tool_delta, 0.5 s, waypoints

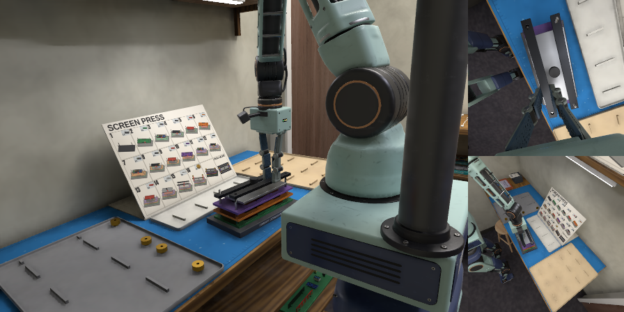R 86 311 886, 0 100 0, -69 0 72, 19. Base. Camera 430, -1 28 96, 100 5 0

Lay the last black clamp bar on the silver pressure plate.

R501500505500500500481 B500500500
